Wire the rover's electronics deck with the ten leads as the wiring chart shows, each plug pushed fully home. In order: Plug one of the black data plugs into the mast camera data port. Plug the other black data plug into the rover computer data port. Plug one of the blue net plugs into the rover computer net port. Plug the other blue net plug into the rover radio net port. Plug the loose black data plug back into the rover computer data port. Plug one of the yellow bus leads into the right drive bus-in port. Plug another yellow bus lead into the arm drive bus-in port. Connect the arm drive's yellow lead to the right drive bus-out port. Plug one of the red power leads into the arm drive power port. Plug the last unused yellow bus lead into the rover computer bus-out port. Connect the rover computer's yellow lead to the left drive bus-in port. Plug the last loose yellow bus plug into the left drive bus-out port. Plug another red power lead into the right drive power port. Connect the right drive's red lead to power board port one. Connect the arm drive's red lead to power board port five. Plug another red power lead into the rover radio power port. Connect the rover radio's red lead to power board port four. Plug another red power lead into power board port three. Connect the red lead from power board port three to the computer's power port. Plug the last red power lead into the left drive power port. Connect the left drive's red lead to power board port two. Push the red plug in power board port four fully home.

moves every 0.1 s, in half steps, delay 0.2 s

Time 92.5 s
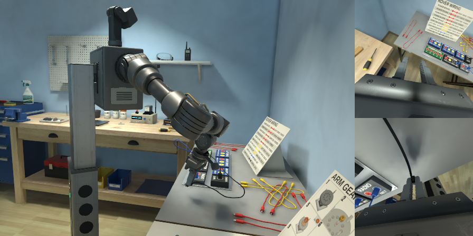C509 R516615500474595516447500415009e512534436 L477525690571571504505500400032e373485711

R499500496 L507500498
L505502498
L503500497
hold
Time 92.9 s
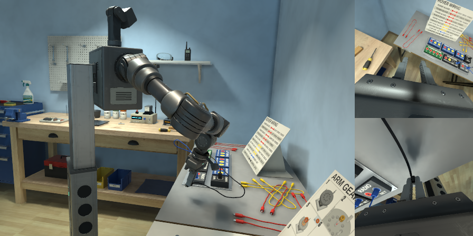C509 R516615500474595517446500416009e511533436 L477525690571571504505500400032e372484710

hold
R499500497 L503500499
hold
hold
